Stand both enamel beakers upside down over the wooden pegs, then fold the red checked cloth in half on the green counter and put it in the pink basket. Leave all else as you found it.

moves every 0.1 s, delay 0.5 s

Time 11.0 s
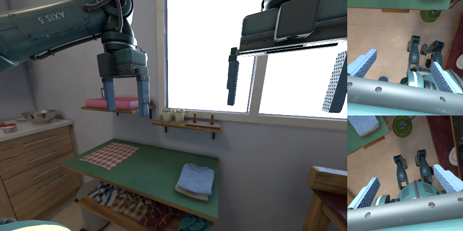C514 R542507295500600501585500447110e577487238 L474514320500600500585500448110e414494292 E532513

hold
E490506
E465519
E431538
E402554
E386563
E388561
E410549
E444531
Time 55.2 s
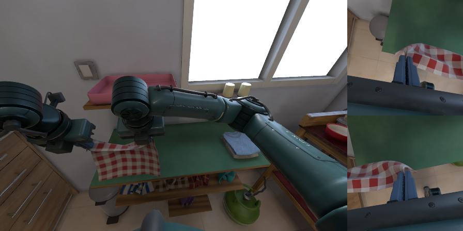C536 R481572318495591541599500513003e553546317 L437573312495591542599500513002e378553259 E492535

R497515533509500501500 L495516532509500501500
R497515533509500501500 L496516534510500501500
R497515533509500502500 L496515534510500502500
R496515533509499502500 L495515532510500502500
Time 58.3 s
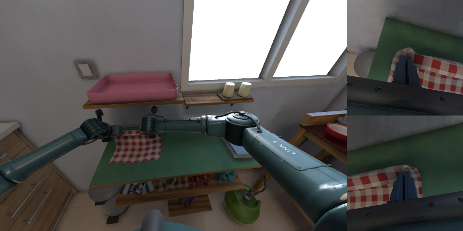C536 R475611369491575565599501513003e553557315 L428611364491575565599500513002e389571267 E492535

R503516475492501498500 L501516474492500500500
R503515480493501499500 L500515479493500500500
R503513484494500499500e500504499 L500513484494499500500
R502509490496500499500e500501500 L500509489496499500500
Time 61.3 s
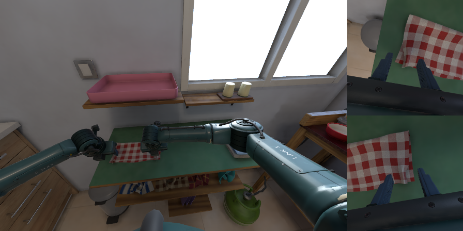C536 R481622347495591542599499513050e558562314 L426622342494591542599500513050e383570259 E492535

R500501500500500500505 L500501500500500500505
R499505501500501501500 L500505502
R499510502 L500510504500501499500
R499515504499501502497 L500515505500502498497
R498518505499502503500 L501518506500502498500
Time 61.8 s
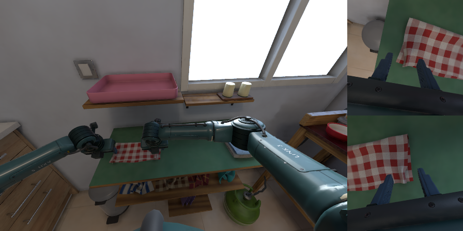C536 R481619347495591542599499513050e558561315 L426620342494591542599500513050e383569259 E492535

R498518505500503502500 L501519507500502498500
R498518505500502502500 L500518507500502498500
R498515504500501502500 L500516506501502498500
R499512502500501502500 L501512504501502498500
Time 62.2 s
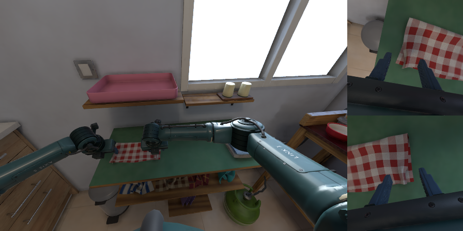C536 R481622348495591542599500512055e558562314 L426622343495591542599500512055e383570259 E492535

R499508501 L500507502
R500506501 L499505501
R500505500 L500505500
R500506500 L500506500
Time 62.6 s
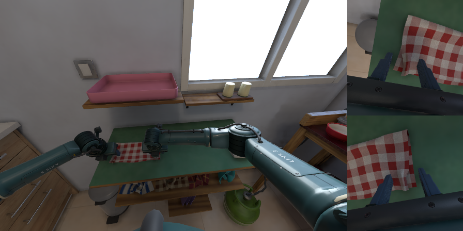C536 R480630350493591541600504508052e557567313 L426630346499591542600497509052e385573260 E492535

hold
R500505500
hold
L500505500
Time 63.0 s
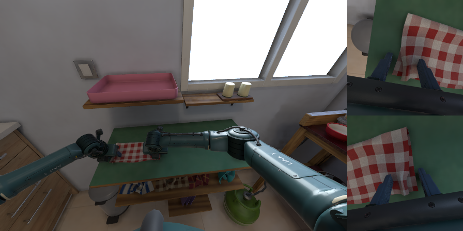C535 R479633351492591542600505507052e556569312 L426633347502590543600495507051e386574260 E492535

R497505500 L503505501
R494505500 L506505501
R494505500
hold
hold
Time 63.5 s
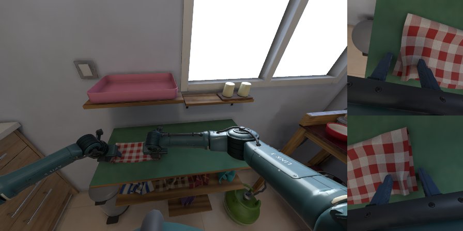C535 R479633351492590542600505507052e556569312 L426633347501590543600496507052e386574260 E492535

R494504500500500501460 L506504501499501498460
R490504500500500501460 L510504501499501498460
R488504499499499502460 L513504501500500499460
R490504499499499501490 L512504501500500499490
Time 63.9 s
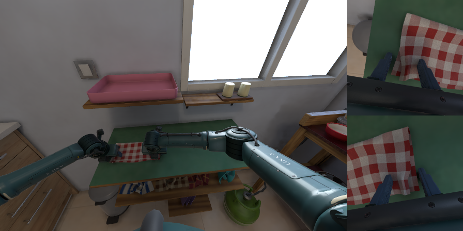C535 R479633351493591542600504507053e555569312 L426633348500590543600496508052e386574261 E492535

R492504499500500500490 L509505500499500499490
R494505499500500500490 L506505500499500500490
R496505499499500500490 L503505500499500500490
R500505500499500499490 L501505499499500500492
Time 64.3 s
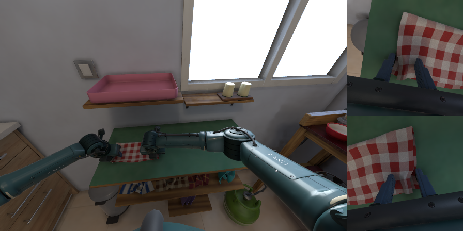C535 R476633351493590542600505507038e553569312 L429633348501591542600496508035e387574261 E492535

R500505500499500500491 L501505499499500500493
R499505499499500500493 L501505499499500500495
R499505499499499500493
R499505499499499500494
